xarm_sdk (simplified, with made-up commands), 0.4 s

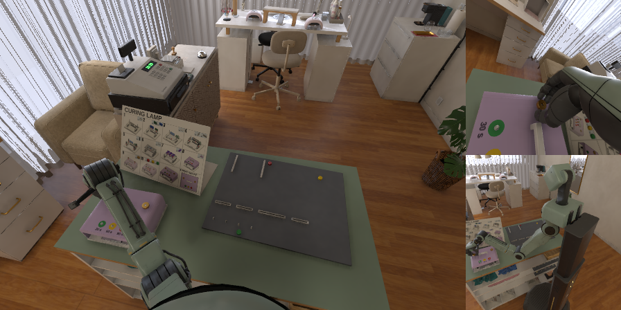R 648 372 110, 3 1 -100, 78 62 3, 26, tips 19 34 148, 31 78 150, 8 79 150, -13 49 79. Base. Camera 110 -13 816, 69 -11 -72, -16 -99 0
arm.set_servo_cartesian([647.8, 372.2, 109.8, 178.2, 0.8, 128.6])
arm.set_gripper_position(191)
arm.move_thumb(19.0, 33.6, 148.1)
arm.move_index(30.9, 78.4, 149.9)
arm.move_middle(8.1, 78.8, 149.7)
arm.move_ring(-13.5, 48.6, 78.8)
base.move(0.0, 0.0, 0.0)

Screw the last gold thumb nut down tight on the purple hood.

arm.set_servo_cartesian([649.4, 371.2, 109.9, 178.4, 0.1, 162.5])
arm.move_thumb(19.1, 33.6, 149.1)
arm.move_index(30.6, 77.9, 149.9)
arm.move_middle(8.1, 78.9, 149.7)
arm.move_ring(-13.5, 48.7, 79.5)
base.move(0.1, 0.0, 0.0)
